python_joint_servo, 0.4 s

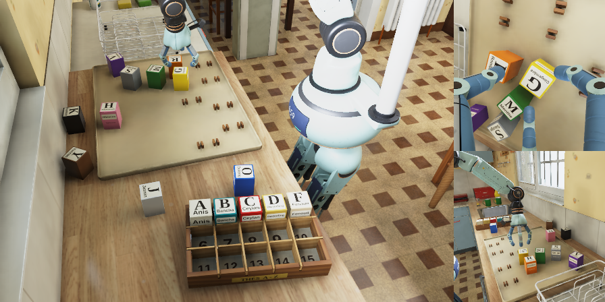R joints 15 27 101 -27 52 -72, 455 -222 125, -11 -36 -93, 25 89 -37, 74, tips 0 -45 147, 39 22 147, -39 22 147. Torso joints 322. Base. Camera 623 933 764, -20 -70 -68, -96 28 0
arm.servo_j([0.270, 0.472, 1.769, -0.469, 0.903, -1.255])
arm.gripper.move(0.074)
arm.move_thumb(0.000, -0.045, 0.147)
arm.move_index(0.039, 0.022, 0.147)
arm.move_middle(-0.039, 0.022, 0.147)
torso.move(0.322)
base.move(0.000, 0.000, 0.000)

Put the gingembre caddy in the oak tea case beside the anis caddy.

arm.servo_j([0.301, 0.512, 1.758, -0.488, 0.853, -1.277])
arm.move_thumb(0.000, -0.044, 0.147)
